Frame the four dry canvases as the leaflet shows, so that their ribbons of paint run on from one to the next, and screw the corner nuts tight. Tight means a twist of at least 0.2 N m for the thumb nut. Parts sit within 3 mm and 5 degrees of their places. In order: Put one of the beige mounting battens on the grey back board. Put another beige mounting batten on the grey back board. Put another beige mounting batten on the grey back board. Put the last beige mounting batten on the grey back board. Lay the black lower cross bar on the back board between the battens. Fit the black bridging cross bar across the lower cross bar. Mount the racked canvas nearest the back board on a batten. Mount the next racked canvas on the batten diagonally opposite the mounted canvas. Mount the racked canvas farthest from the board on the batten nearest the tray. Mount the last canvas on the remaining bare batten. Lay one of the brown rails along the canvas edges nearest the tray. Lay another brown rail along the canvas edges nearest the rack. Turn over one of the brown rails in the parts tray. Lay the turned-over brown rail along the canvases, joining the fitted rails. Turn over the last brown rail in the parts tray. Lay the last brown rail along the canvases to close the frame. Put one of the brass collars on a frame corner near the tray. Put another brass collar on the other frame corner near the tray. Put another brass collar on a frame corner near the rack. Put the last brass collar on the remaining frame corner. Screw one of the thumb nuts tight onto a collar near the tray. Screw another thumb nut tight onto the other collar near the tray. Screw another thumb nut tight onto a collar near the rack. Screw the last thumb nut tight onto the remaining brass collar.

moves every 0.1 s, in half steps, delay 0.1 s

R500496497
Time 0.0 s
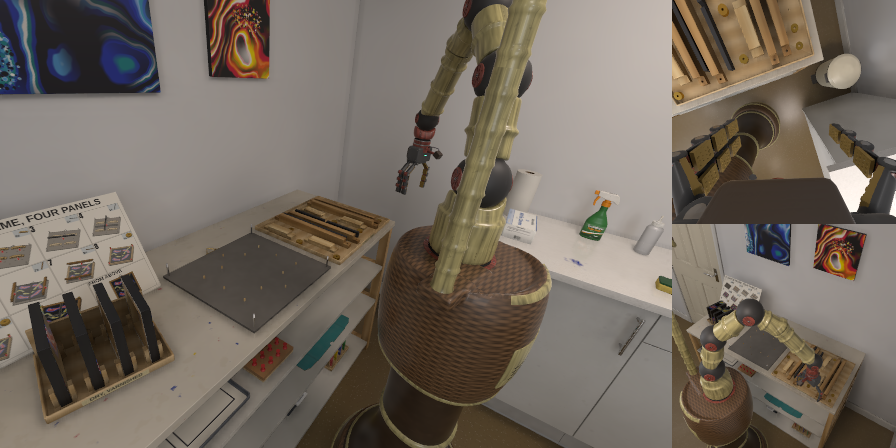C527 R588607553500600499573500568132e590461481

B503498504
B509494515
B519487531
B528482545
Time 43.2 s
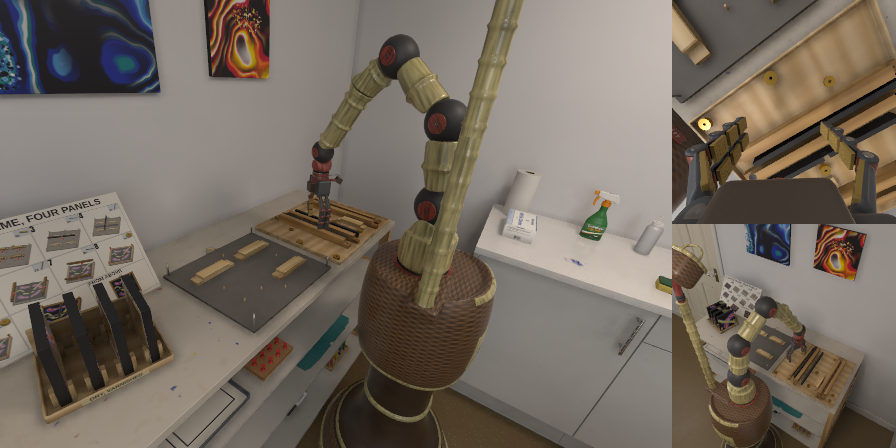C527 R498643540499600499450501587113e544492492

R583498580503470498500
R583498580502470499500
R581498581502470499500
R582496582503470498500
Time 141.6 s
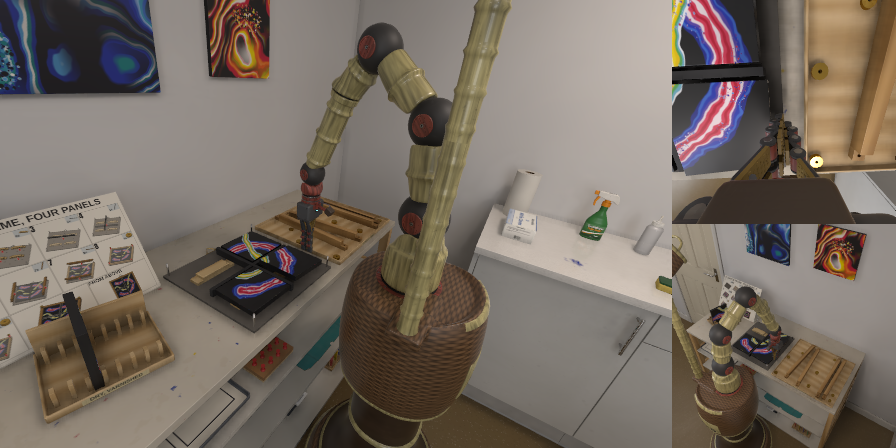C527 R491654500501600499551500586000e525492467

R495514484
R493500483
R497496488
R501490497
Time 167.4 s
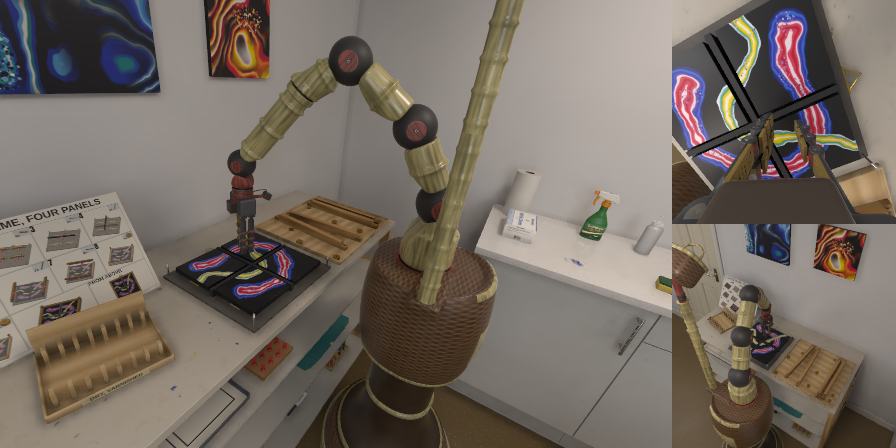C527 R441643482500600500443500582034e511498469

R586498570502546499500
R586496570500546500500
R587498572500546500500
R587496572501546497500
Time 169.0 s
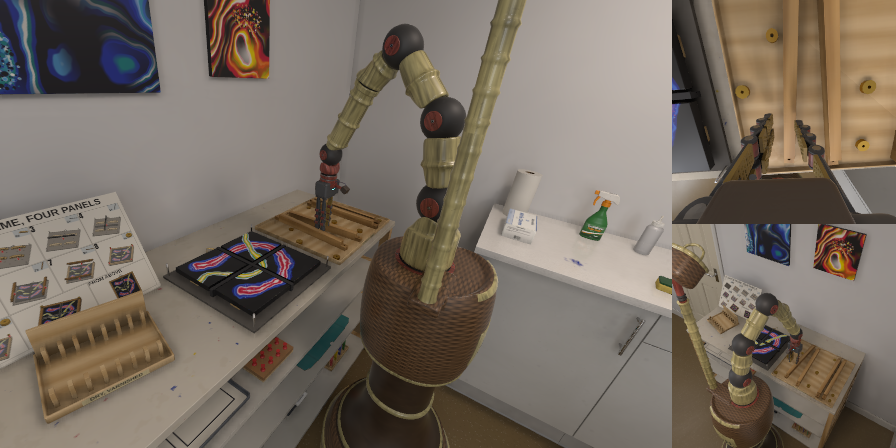C527 R504643534500600499556501583034e545486494

R506496506
hold
R502496499500500500500
hold
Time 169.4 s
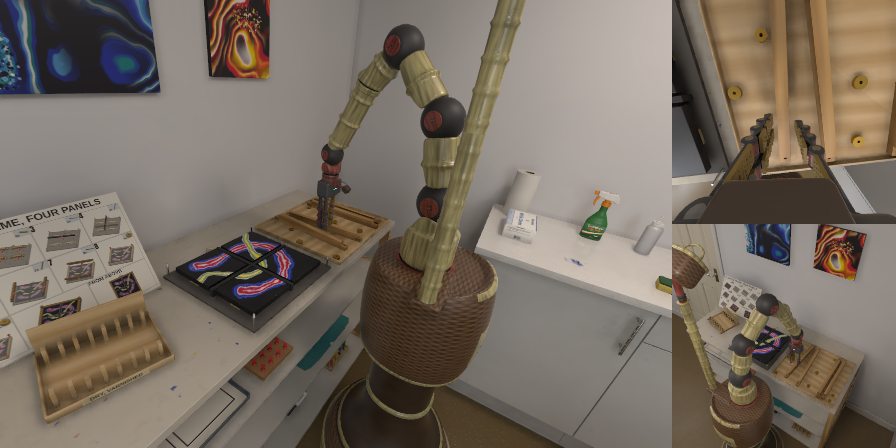C527 R506643535501600500558499581034e546486494

hold
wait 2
R500498500
R499500498
R499500498
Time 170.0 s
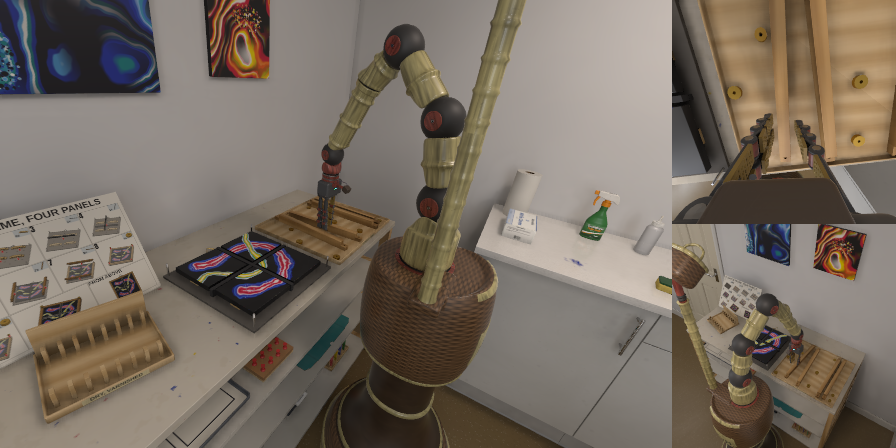C527 R506643535501600500558499581034e546486494

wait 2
R502496499
hold
R493500504
R477506515
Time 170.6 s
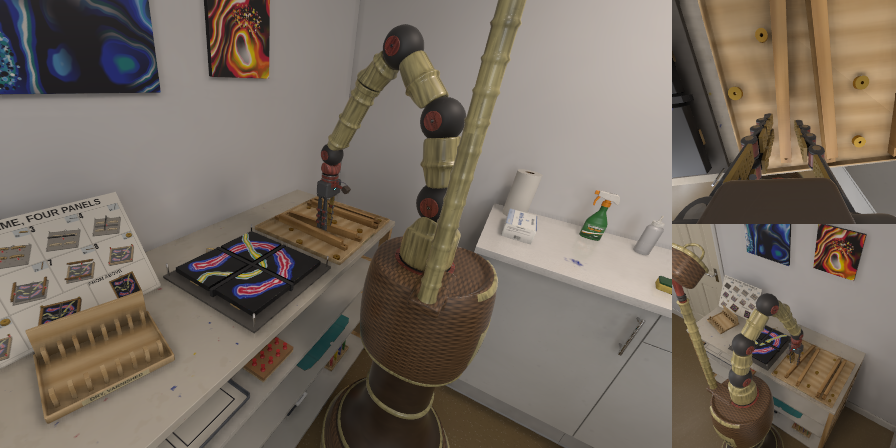C527 R505643535501600500558499581034e546486495

R458512530
R442518543
R439522545
R445524541
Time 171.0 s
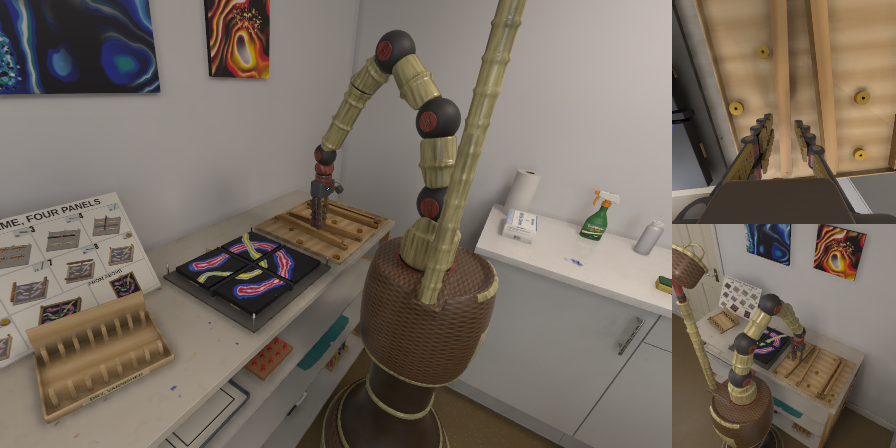C527 R496647542501600500558499581034e538493501

R461524528
R482526512
R497522502
hold
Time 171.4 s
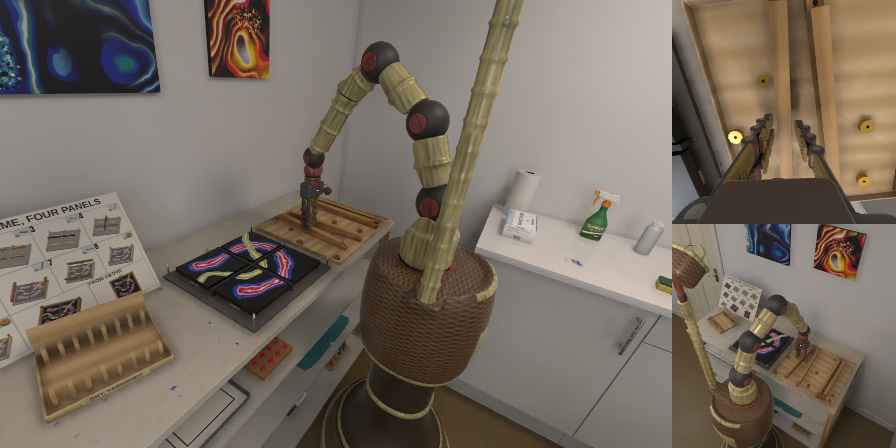C527 R489653547501600500558499581034e532498505

hold
hold
R502498499500500500478
hold
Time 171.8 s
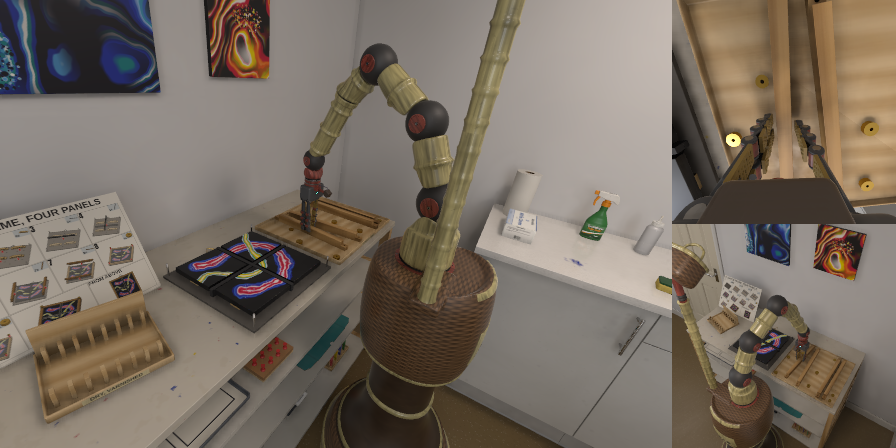C527 R489653547501600500558499581034e532498505

hold
hold
hold
hold
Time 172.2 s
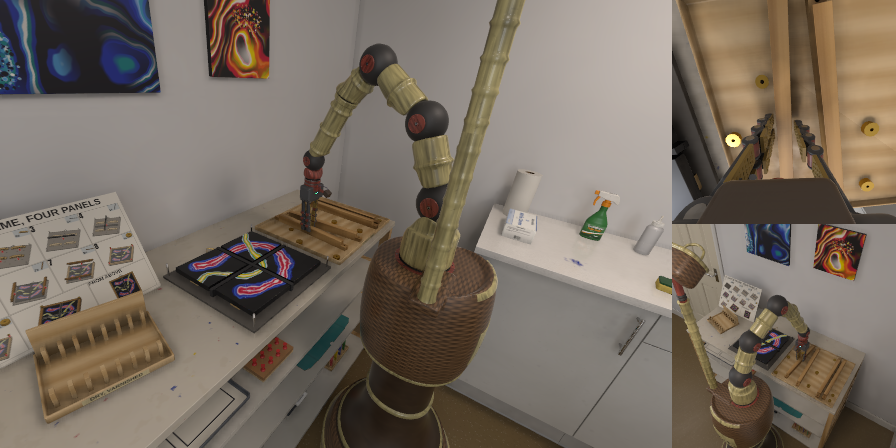C527 R489653547501600500558499581029e532498505

hold
hold
hold
hold
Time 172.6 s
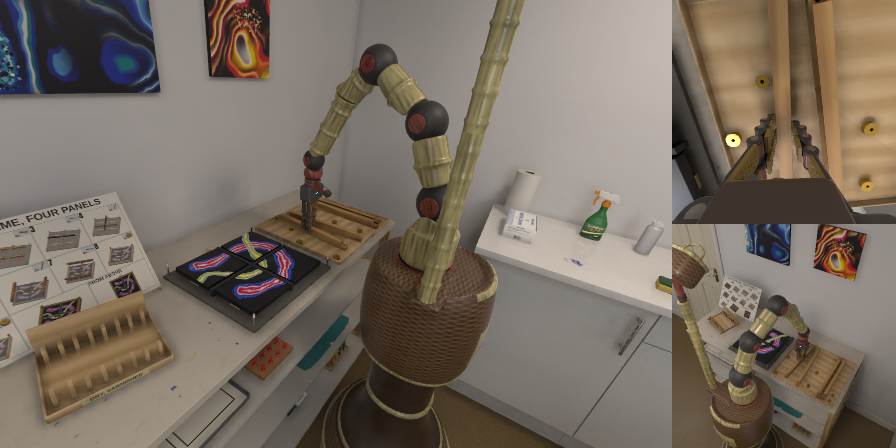C527 R489653547501600500558499581024e532498505

hold
hold
R502474499
R502448496
R500420488
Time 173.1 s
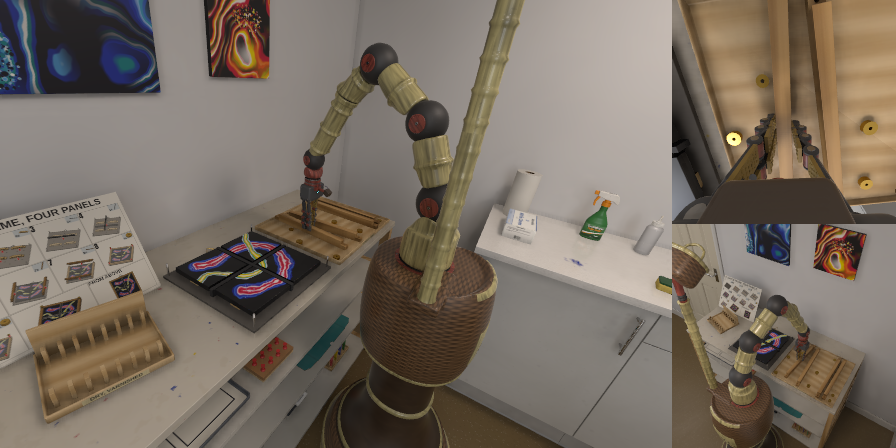C527 R489649547501600500558499581023e534496503

R500414474
R492434448500498500500
R487462422500496500500
R487486406499494498500
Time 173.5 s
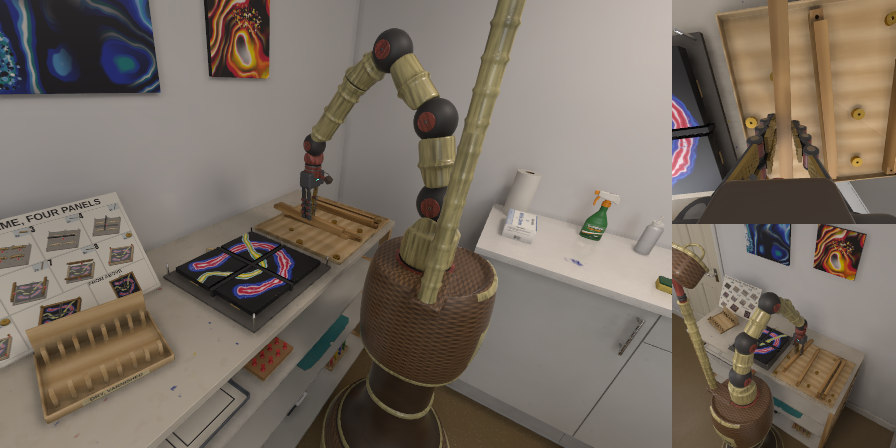C527 R488637538501600501557499582023e540488493

R484492403
R486496402498496501500
R487496403498496501500
R489498402498496501500
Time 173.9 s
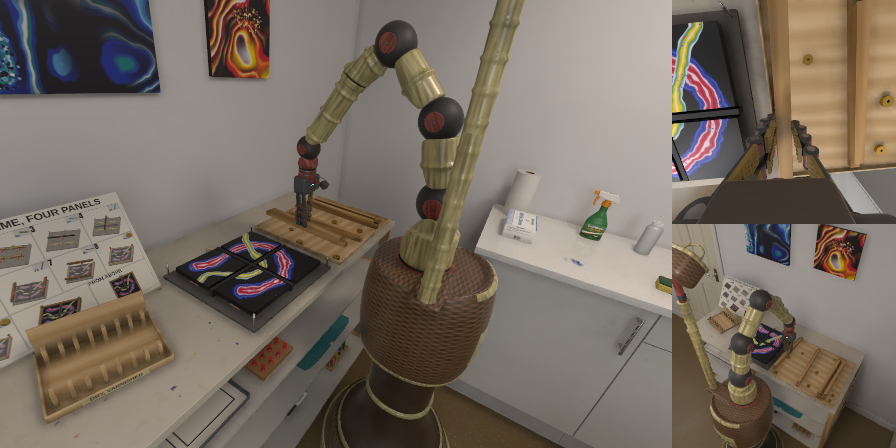C527 R485637521501600501555498584023e540485486

R487498403498496501500
R488498405498496501500
R489496409497496502500
R491496427
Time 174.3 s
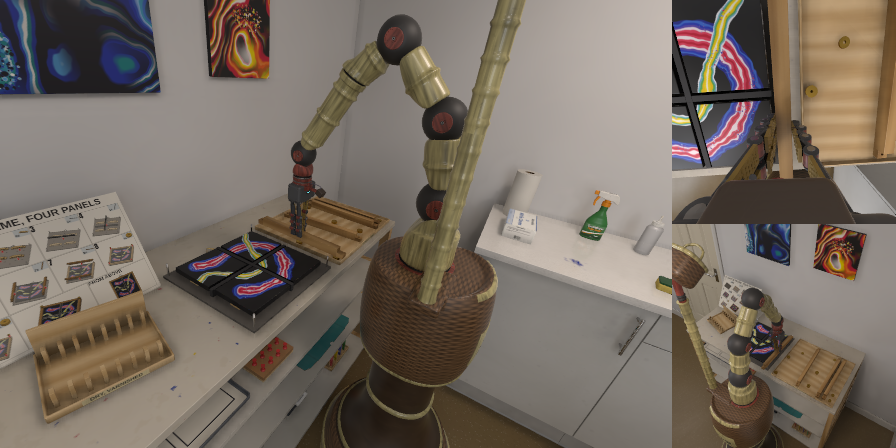C527 R482637500501600502552498585023e540483475

R495498448497498499500
R499498472
hold
R503496501498500501500
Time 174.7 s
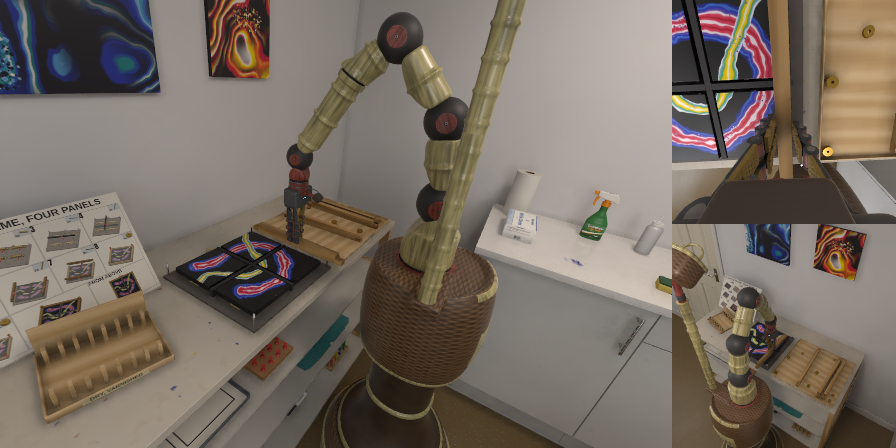C527 R481637492501600501551499586023e539483472

hold
hold
R490496521
R473498544
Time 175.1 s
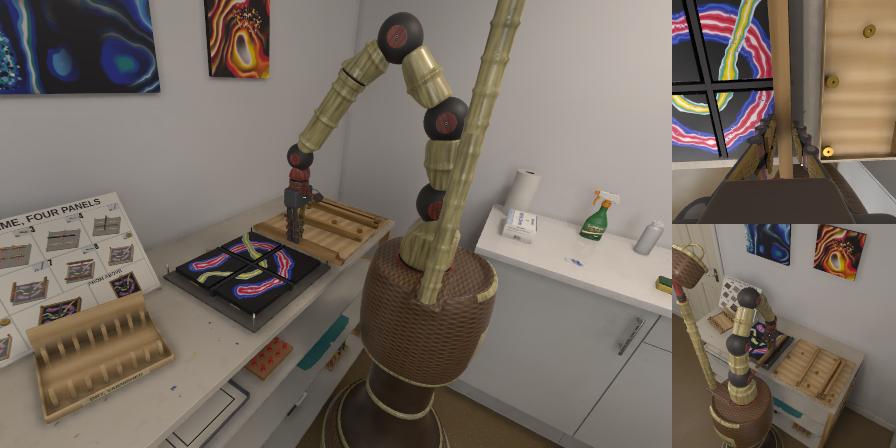C527 R480637494501600501551499586023e539483473

R462500566
R459502569
R467500560
R477498541501500502500
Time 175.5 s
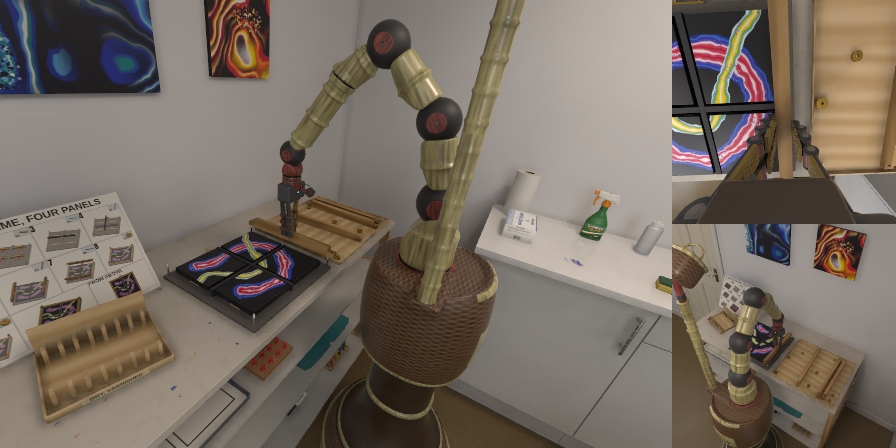C527 R472638506502600499551500586023e533487479

R490500521
R499504506
R503508501
R503508501
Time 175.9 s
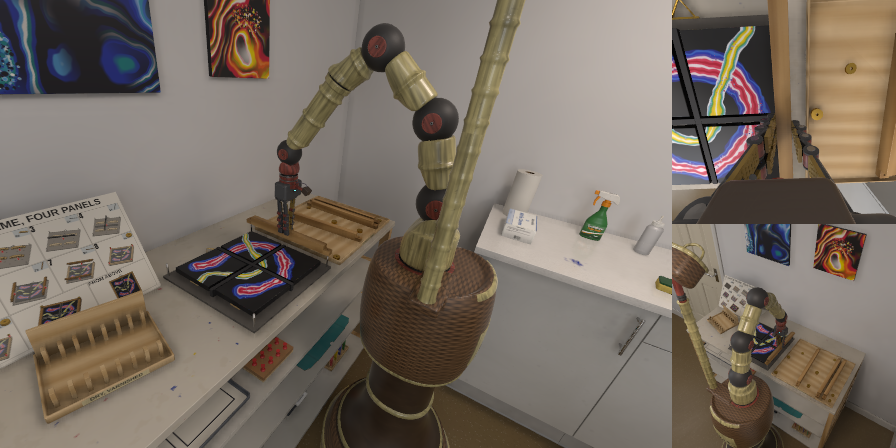C527 R471639509501600500551499586023e531489481

R501504502
R499502503
hold
R504498499
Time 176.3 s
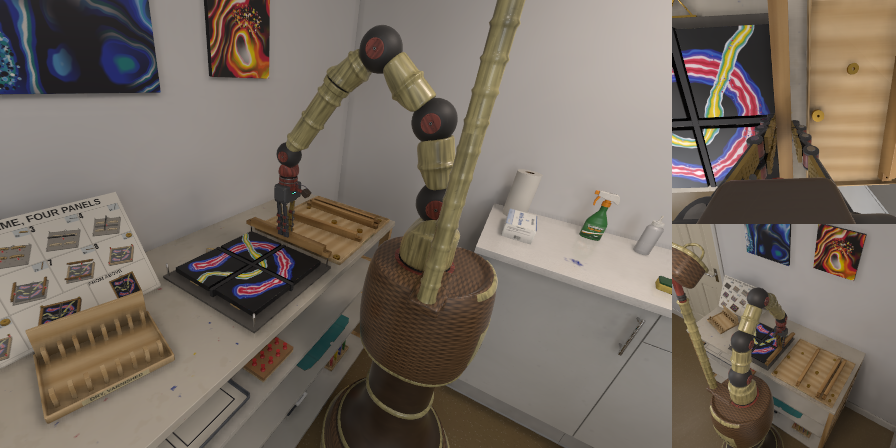C527 R470641509501600500551500586023e530490481

R506498498
R508500497
hold
R504502499
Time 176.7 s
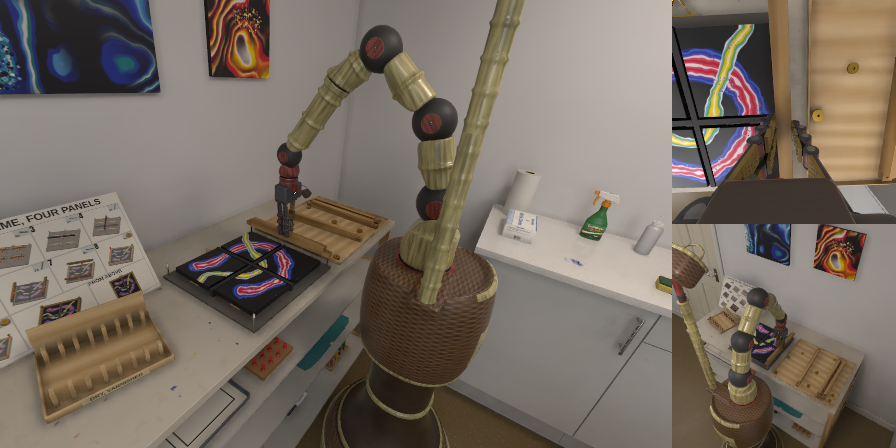C527 R471641509501600500551499586023e530490481

R501502502
R499500503
R501500502
hold
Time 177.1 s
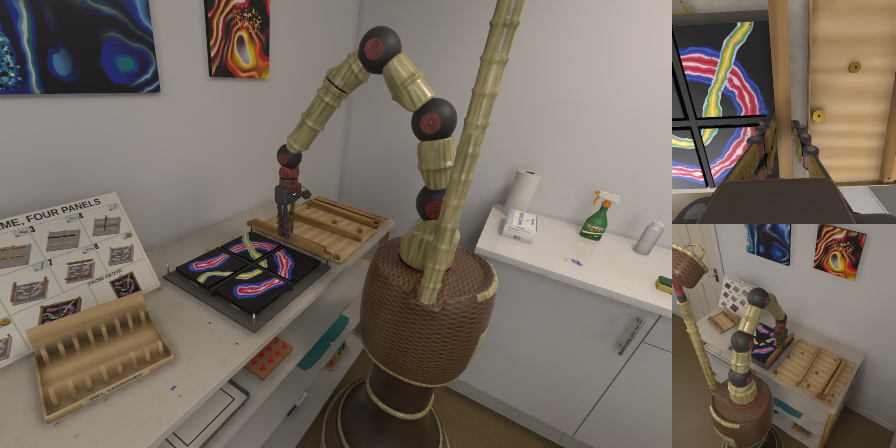C527 R471642509501600500551499586023e529490482

hold
hold
R502506499
R502516499
R502526499
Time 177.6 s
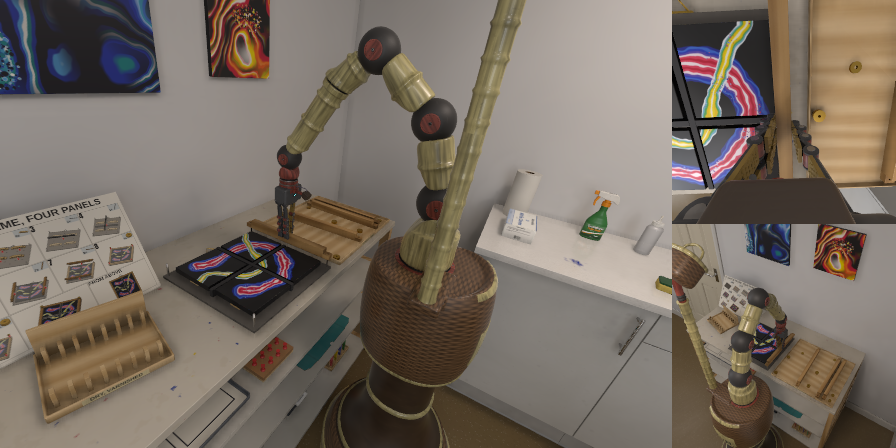C527 R471643509501600500551499586023e529490482

R502528499
R503536501
R503544501
R504540499
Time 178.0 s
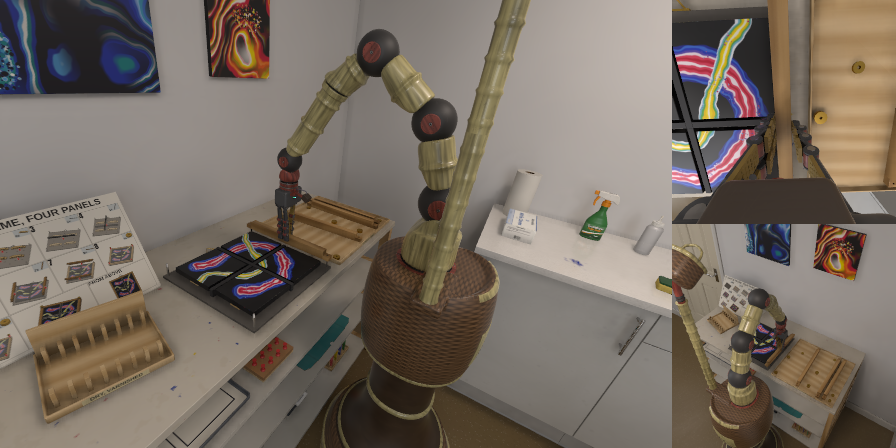C527 R471649509501600500551500586023e525494484

hold
R504494499
hold
hold
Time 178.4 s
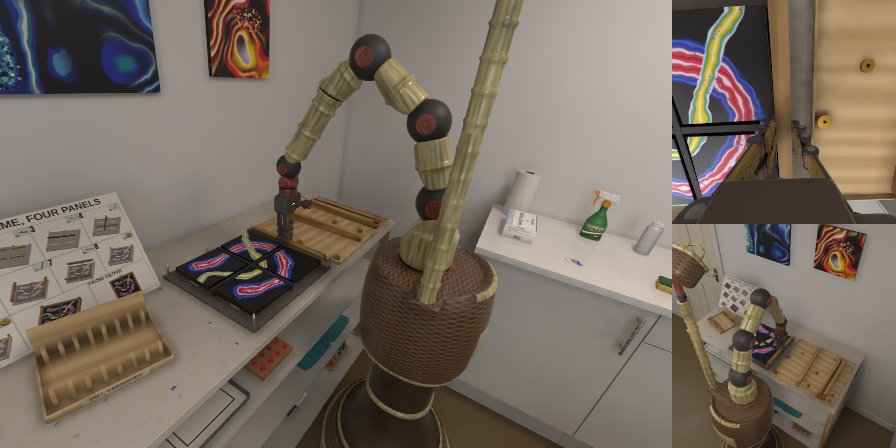C527 R471650509501600500551499586023e524495484

hold
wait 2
R506496501
hold
hold
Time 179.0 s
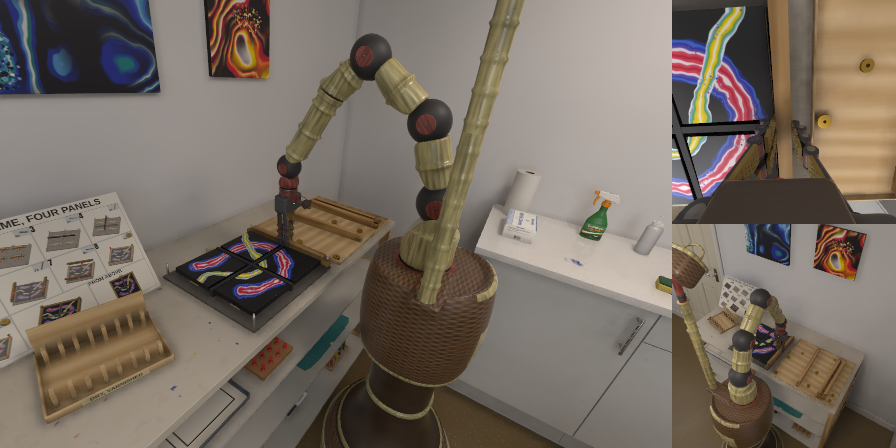C527 R471650509501600500551500586023e524494484

R503496501
hold
R503496501500500500514
R503498501500500500508
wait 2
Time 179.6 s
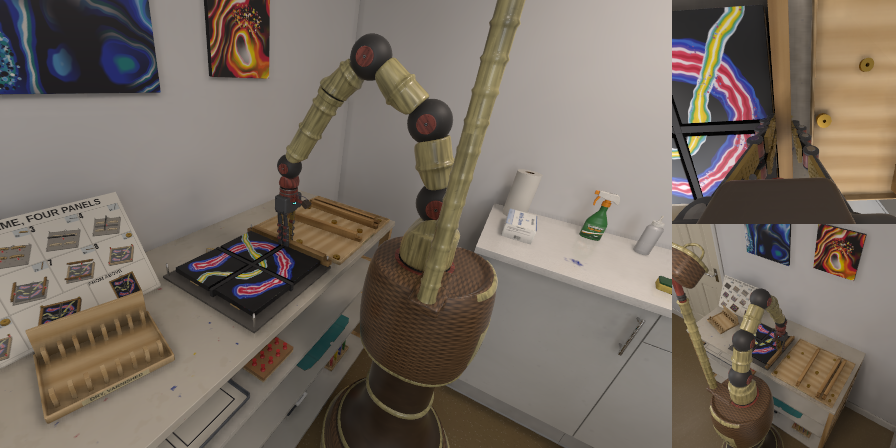C527 R471650509501600500551500586023e524494484

hold
R503496501
hold
hold
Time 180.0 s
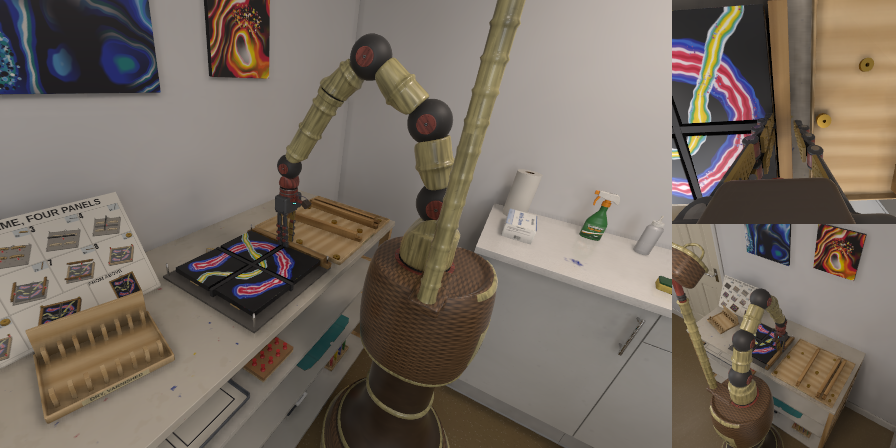C527 R471650509501600500551500586032e524494484

R507484503500500500503
R513462508
R532454527
R561466553500498500500
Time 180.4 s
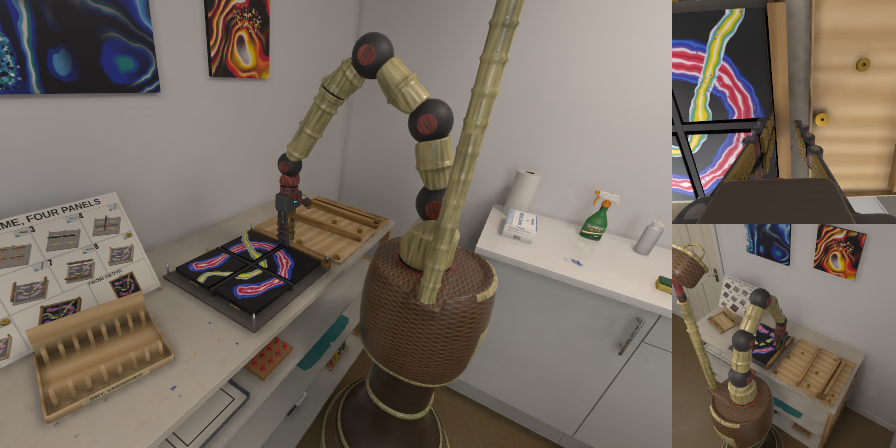C527 R472648509501600500551499586032e527493483

R581486573500496500500
R590494582
R590498582500498500500
R590496580502496499500
